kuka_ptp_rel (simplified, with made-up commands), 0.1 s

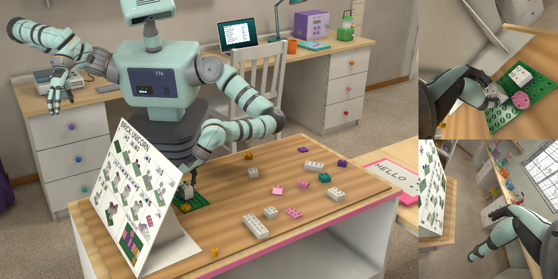R joints 135 74 -96 116 -118 86 -132, 516 -152 332, 3 0 -100, 100 0 3, 81, tips 13 -10 103, 18 89 104, 3 89 105. L joints 36 59 -23 113 90 -76 18, 503 217 57, 0 -4 -100, -70 72 -2, 27, tips 12 -18 104, 20 -58 105, 5 -58 105. Torso joints 174. Base. Camera 1596 545 797, -87 -20 -45, -20 98 -4

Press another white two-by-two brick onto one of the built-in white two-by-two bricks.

R: PTP_REL {A1 0.02, A2 0.02, A3 0.00, A4 0.06, A5 -0.01, A6 0.02, A7 0.04}
L: PTP_REL {A1 0.28, A2 0.36, A3 0.08, A4 0.27, A5 0.43, A6 -0.22, A7 0.37}
L: GRIP(29.0)
